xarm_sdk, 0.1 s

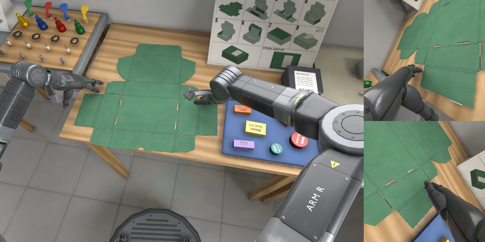R 506 -232 835, -41 -10 -91, 88 22 -42, 30, tips 56 104 74, 27 144 97, 5 154 101, -18 145 97, -39 121 88. L 586 272 817, -4 19 -98, -69 70 17, 96, tips 15 12 123, 23 -121 117, 4 -151 105, -14 -123 115, -32 -111 97. Base. Camera 134 -151 1528, 46 3 -89, 4 -100 -1
right.set_servo_cartesian([506.2, -231.7, 835.3, -155.1, 0.0, 104.3])
right.set_gripper_position(267)
right.move_thumb(55.6, 103.6, 74.4)
right.move_index(26.9, 143.7, 97.0)
right.move_middle(4.6, 153.8, 100.7)
right.move_ring(-17.9, 144.7, 97.5)
right.move_little(-39.3, 121.0, 87.8)
left.set_servo_cartesian([586.2, 272.0, 817.4, 170.2, 5.9, -136.5])
left.set_gripper_position(850)
left.move_thumb(15.2, 12.4, 122.9)
left.move_index(22.8, -121.2, 116.8)
left.move_middle(4.5, -150.9, 104.8)
left.move_ring(-13.7, -122.7, 115.4)
left.move_little(-31.6, -111.4, 97.5)
base.move(0.0, 0.0, 0.0)

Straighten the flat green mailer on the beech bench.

right.set_servo_cartesian([506.2, -231.8, 835.3, -155.1, 0.0, 104.3])
right.set_gripper_position(269)
right.move_thumb(56.0, 104.1, 73.8)
right.move_middle(4.6, 153.5, 101.6)
right.move_ring(-18.0, 144.8, 97.4)
right.move_little(-39.3, 120.0, 87.8)
left.set_servo_cartesian([583.7, 271.6, 816.6, 170.1, 5.9, -136.6])
left.move_thumb(15.0, 12.0, 123.1)
left.move_index(22.8, -119.7, 117.1)
left.move_middle(4.5, -151.0, 104.6)
left.move_little(-31.6, -111.5, 97.5)
base.move(0.1, -0.1, 0.0)
